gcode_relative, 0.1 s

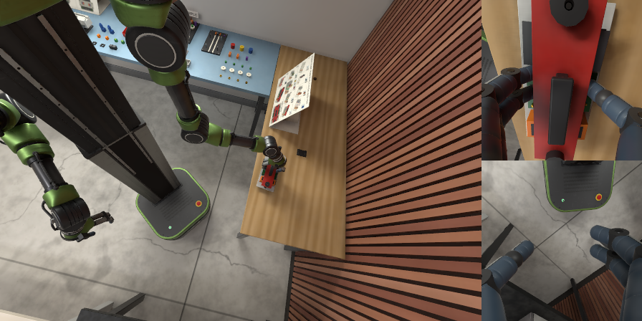R 117 -257 167, -4 16 -99, -3 99 16, 62, tips 0 -40 145, 12 39 146, -12 39 146. L 392 519 43, 0 0 -100, 88 47 0, 48, tips 0 33 145, 12 -32 146, -12 -32 146. Base. Camera 493 36 1069, -22 34 -91, 68 73 11

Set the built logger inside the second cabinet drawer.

T1 G91 G1 X0.0 Y0.0 Z0.0 A0.0 B0.0 C0.0 S62.1
T2 G91 G1 X-0.2 Y-0.3 Z2.6 A0.0 B0.0 C0.0 S32.8
T2 M100 (middle) 0.0 1.0 -0.1
